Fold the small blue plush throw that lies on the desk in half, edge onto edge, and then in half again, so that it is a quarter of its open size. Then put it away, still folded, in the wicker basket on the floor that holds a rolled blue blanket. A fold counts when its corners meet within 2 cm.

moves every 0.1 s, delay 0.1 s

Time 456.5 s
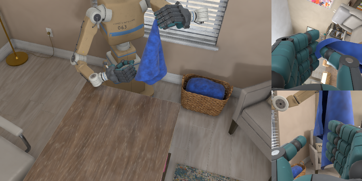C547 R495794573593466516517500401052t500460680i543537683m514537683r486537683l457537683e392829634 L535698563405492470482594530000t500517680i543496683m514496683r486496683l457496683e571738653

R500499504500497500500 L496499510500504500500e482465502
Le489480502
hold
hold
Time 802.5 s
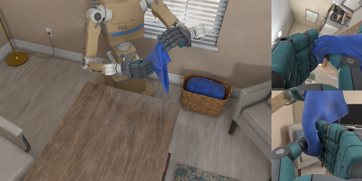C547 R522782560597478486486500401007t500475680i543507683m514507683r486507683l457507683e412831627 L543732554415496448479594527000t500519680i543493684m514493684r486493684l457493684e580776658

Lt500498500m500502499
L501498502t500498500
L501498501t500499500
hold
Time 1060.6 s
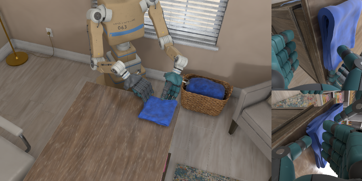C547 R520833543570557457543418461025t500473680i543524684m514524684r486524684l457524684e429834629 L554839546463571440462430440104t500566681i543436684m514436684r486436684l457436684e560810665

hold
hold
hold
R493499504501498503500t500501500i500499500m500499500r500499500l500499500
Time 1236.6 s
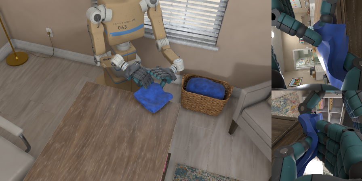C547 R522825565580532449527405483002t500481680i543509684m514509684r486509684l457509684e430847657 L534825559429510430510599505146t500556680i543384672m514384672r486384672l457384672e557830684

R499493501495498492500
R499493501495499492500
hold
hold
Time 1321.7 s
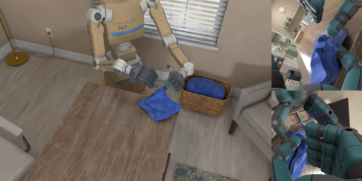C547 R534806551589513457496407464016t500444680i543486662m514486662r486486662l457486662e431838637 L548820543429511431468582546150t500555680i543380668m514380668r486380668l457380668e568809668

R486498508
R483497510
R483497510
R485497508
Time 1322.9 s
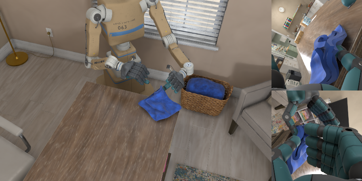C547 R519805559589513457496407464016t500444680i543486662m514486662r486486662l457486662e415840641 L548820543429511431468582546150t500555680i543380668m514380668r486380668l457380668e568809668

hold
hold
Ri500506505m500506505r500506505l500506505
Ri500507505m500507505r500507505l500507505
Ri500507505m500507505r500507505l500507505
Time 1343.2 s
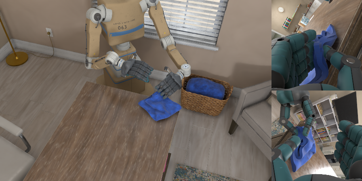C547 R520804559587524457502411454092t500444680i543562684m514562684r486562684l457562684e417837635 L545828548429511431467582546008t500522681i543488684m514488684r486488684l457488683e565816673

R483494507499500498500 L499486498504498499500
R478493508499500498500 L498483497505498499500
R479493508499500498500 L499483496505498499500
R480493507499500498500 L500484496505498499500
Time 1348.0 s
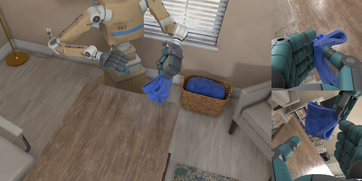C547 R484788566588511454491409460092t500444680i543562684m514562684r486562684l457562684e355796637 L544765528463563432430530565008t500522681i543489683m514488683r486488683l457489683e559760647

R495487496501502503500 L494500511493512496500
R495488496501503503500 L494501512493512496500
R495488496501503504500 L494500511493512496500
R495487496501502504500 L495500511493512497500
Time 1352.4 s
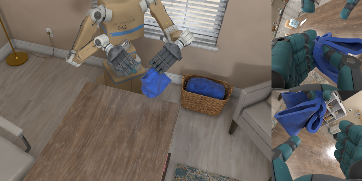C547 R499775546573538443485428433092t500444680i543562684m514562684r486562684l457562684e397806609 L534767544429542444492574567006t500521680i543489683m514489683r486489683l457489683e568780653

R519502496505505498500
R519502497505505498500
R515501498504504498500
R507499500
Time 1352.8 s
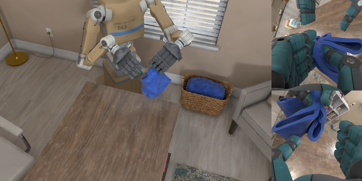C547 R506777544570540441478434428092t500444680i543562684m514562684r486562684l457562684e412812608 L534768544429542444492574567006t500521680i543489683m514489683r486489683l457489683e568780653

hold
hold
R500498501500500500500
hold
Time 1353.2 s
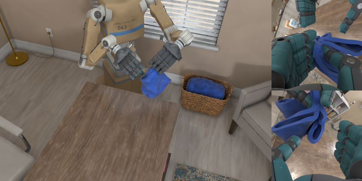C547 R507777544570540441477434428092t500444680i543562684m514562684r486562684l457562684e413812608 L533767544429542444492574567006t500521680i543489683m514489683r486489683l457489683e568780653

hold
hold
hold
hold
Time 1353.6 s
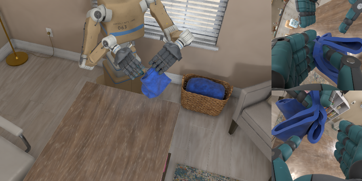C547 R507777544570540441478434428092t500444680i543562684m514562684r486562684l457562684e413812608 L533767544429542444492574567006t500521680i543489683m514489683r486489683l457489683e568780653

hold
R507497496
R515496490
R519496488
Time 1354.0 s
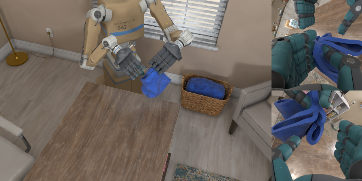C547 R510777541570540441478434428092t500444680i543562684m514562684r486562684l457562684e418812607 L533767544429542444492574567006t500521680i543489683m514489683r486489683l457489683e568780653

R517496489
R511499491
R505504494
R503506495
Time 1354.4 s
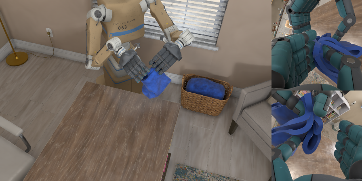C547 R515777536570540441478434428092t500444680i543562684m514562684r486562684l457562684e424812607 L534767544429542444492574567006t500521680i543489683m514489683r486489683l457489683e568780653

R503506494
R504506494
R504506495
R501502496
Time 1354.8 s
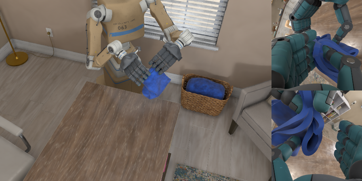C547 R516781533570540441478434428092t500444680i543562684m514562684r486562684l457562684e426813608 L533768544429542444492574567006t500521680i543489683m514489683r486489683l457489683e568780653

R498498496
R496496496
R496496496
R497497496
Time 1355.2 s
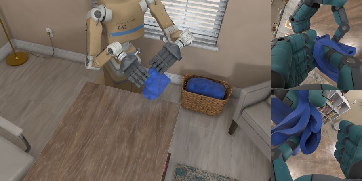C547 R515781530570540441477434428092t500444680i543562684m514562684r486562684l457562684e424812607 L533767544429542444492574567006t500521680i543489683m514489683r486489683l457489683e568780653

R497497496
R497496497
R497496497
hold
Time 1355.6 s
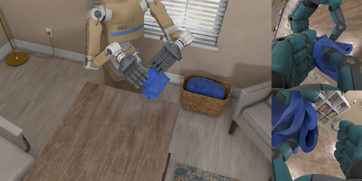C547 R514780528570540441477434428092t500444680i543562684m514562684r486562684l457562684e423811606 L533767544429542444492574567006t500521680i543489683m514489683r486489683l457489683e568780653

hold
hold
hold
hold
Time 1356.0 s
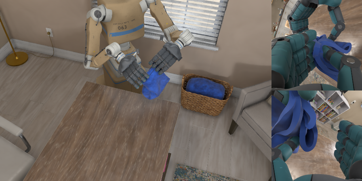C547 R514780528570540441477434428092t500444680i543562684m514562684r486562684l457562684e423810606 L533767544429542444492574567006t500521680i543489683m514489683r486489683l457489683e568780653

R501498501
hold
hold
hold
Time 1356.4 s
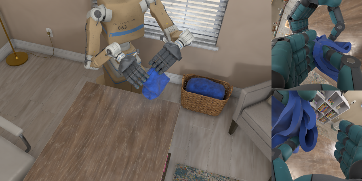C547 R514780528570540441477434428092t500444680i543562684m514562684r486562684l457562684e423810606 L533767544429542444492574567006t500521680i543489683m514489683r486489683l457489683e568780653

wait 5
R498498499
R496497497
R495497497
R495497497
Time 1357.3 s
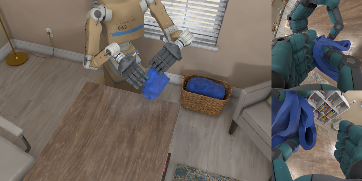C547 R512780526570540441477434428092t500444680i543562684m514562684r486562684l457562684e421809605 L533767544429542444492574567006t500521680i543489683m514489683r486489683l457489683e568780653

R495498496
R495498496
R495497497
R495497497
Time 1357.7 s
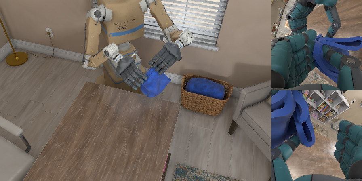C547 R510780524570540441477434428092t500444680i543562684m514562684r486562684l457562684e419808604 L533767544429542444492574567006t500521680i543489683m514489683r486489683l457489683e568780653

R495498497
R494499498
R494500498
R494500497
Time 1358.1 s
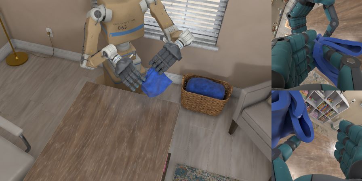C547 R507780522570540441477434428092t500444680i543562684m514562684r486562684l457562684e416807604 L533767544429542444492574567006t500521680i543489683m514489683r486489683l457489683e568780653

R494500497
R494499498
R493499498
R494499498
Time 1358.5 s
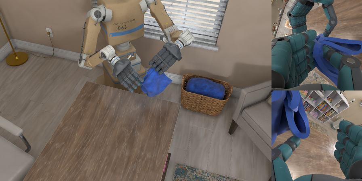C547 R505781520570540441477434428092t500444680i543562684m514562684r486562684l457562684e413806604 L533767544429542444492574567006t500521680i543489683m514489683r486489683l457489683e568780653

R497499499
hold
R500498502
hold
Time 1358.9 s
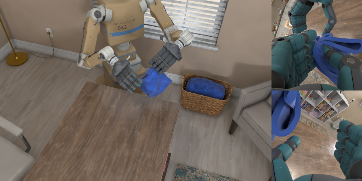C547 R504781520570540441477434428092t500444680i543562684m514562684r486562684l457562684e412806604 L533767544429542444492574567006t500521680i543489683m514489683r486489683l457489683e568780653

hold
hold
hold
hold
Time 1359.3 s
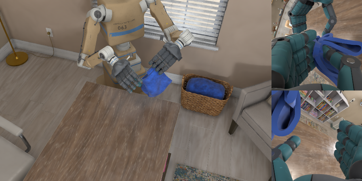C547 R504781520570540441477434428092t500444680i543562684m514562684r486562684l457562684e412806604 L533767544429542444492574567006t500521680i543489683m514489683r486489683l457489683e568780653

hold
hold
hold
R497492509
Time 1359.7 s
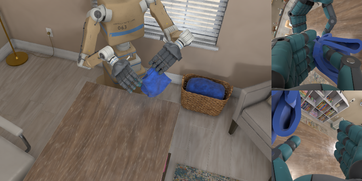C547 R504781520570540441477434428092t500444680i543562684m514562684r486562684l457562684e412806604 L533767544429542444492574567006t500521680i543489683m514489683r486489683l457489683e568780653

R494485516
R493482519
R494483518
R497485515
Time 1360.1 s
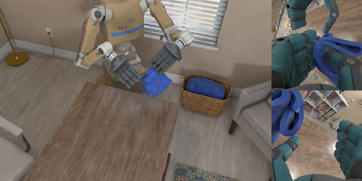C547 R501775527570540441477434429092t500444680i543562684m514562684r486562684l457562684e407804604 L533767544429542444492574567006t500521680i543489683m514489683r486489683l457489683e568780653

R501487513
R503488512
R502487512
R501487513
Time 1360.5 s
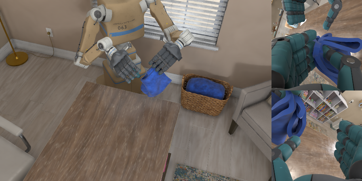C547 R502770532570540441477434428092t500444680i543562684m514562684r486562684l457562684e407802603 L534768544429542444492574567006t500521680i543489683m514489683r486489683l457489683e568780653

R501488512
R501492508
hold
hold
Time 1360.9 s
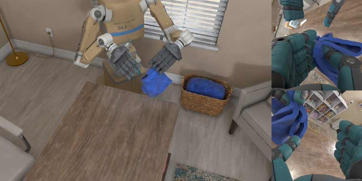C547 R502768535570540441477434428092t500444680i543562684m514562684r486562684l457562684e407801602 L533767544429542444492574567006t500521680i543489683m514489683r486489683l457489683e568780653

hold
hold
Rt500492502i500507501m500507501r500507501l500507501
Rt500474504i500514502m500514502r500514502l500514502
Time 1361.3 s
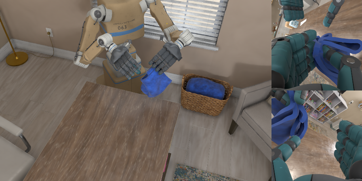C547 R502768535570540441478434428094t500443681i543564684m514564684r486564684l457564684e407801602 L533767544429542444492574567006t500521680i543489683m514489683r486489683l457489683e568780653

Rt500464501i500527500m500527500r500527500l500527500
Ri500520500m500520500r500520500l500520500
Rt500482498
Ri500506499m500506499r500506499l500506499
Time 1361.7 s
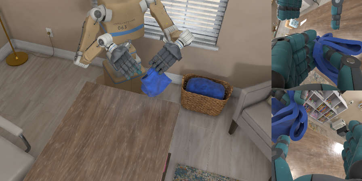C547 R502768535570540441478434428151t500411683i543588684m514588684r486588684l457588684e407801602 L533767544429542444492574567006t500521680i543489683m514489683r486489683l457489683e568780653

Rt500494498i500505499m500505499r500505499l500505499
Rt500494498
Rt500497499i500500499m500500499r500500499l500500499
Rt500505499i500493500m500493500r500493500l500493500
Rt500511500i500488500m500488500r500488500l500488500
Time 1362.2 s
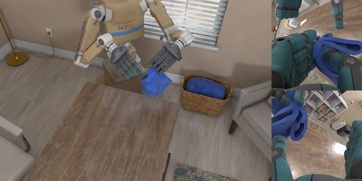C547 R502768535570540441478434428156t500405681i543591683m514591683r486591683l457591683e407801602 L533767544429542444492574567006t500521680i543489683m514489683r486489683l457489683e568780653

Rt500511499i500488500m500488500r500488500l500488500
Rt500510499i500489500m500489500r500489500l500489500
Rt500509499i500489500m500489500r500489500l500489500
Rt500510500i500489500m500489500r500489500l500489500
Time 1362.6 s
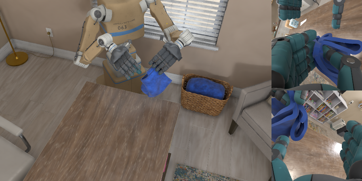C547 R502768535570540441478434428134t500417681i543577684m514577684r486577684l457577684e407801602 L533767544429542444492574567006t500521680i543489683m514489683r486489683l457489683e568780653

Rt500511500i500489500m500489500r500489500l500489500
Rt500511500i500489500m500489500r500489500l500489500
Rt500511500i500489500m500489500r500489500l500489500
Rt500510500i500489500m500489500r500489500l500489500
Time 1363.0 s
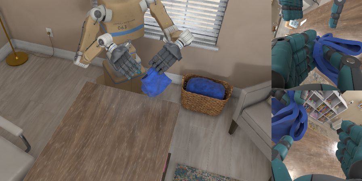C547 R502768535570540441478434428110t500428681i543564684m514564684r486564684l457564684e407801602 L533767544429542444492574567006t500521680i543489683m514489683r486489683l457489683e568780653

Rt500511500i500488500m500488500r500488500l500488500
Rt500511500i500488500m500488500r500488500l500488500
Rt500511500i500488500m500488500r500488500l500488500
Rt500511500i500488500m500488500r500488500l500488500
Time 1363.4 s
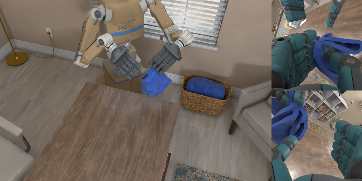C547 R502768535570540441478434428086t500439681i543550684m514550684r486550684l457550684e407801602 L533767544429542444492574567006t500521680i543489683m514489683r486489683l457489683e568780653

Rt500511500i500488500m500488500r500488500l500488500
Rt500511500i500488500m500488500r500488500l500488500
Rt500511500i500487500m500487500r500487500l500487500
Rt500512500i500489500m500489500r500489500l500489500
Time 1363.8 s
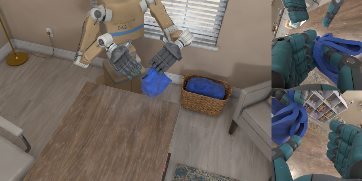C547 R502768535570540441478434428061t500450681i543537684m514537684r486537684l457537684e407801602 L533767544429542444492574567006t500521680i543489683m514489683r486489683l457489683e568780653

Rt500512500i500494500m500494500r500494500l500494500
Rt500513500i500496500m500496500r500496500l500496500
Rt500509500i500499500m500499500r500499500l500499500
Rt500504498i500497499m500497499r500497499l500497499
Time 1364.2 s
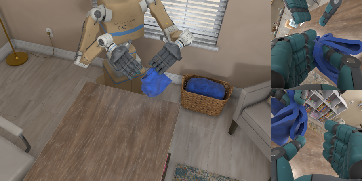C547 R502768535570540441478434428040t500462681i543528684m514528684r486528684l457528684e407801602 L533767544429542444492574567006t500521680i543489683m514489683r486489683l457489683e568780653

Rt500504500i500499500m500499500r500499500l500499500
Rt500503499
Rt500508498i500498499m500498499r500498499l500498499
Rt500503500i500501500m500501500r500501500l500501500
Rt500502500i500499500m500499500r500499500l500499500
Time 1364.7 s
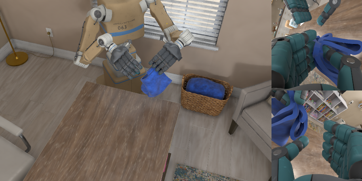C547 R502768535570540441478434428032t500468680i543526683m514526683r486526683l457526683e407801602 L533767544429542444492574567006t500521680i543489683m514489683r486489683l457489683e568780653

Ri500502500m500502500r500502500l500502500
Ri500501500m500501500r500501500l500501500
Rt500501500
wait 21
R504502506t500495500i500505500m500505500r500505500l500505500
R508506510t500490500i500510500m500510500r500510500l500510500
R509507512t500489500i500511500m500511500r500511500l500511500
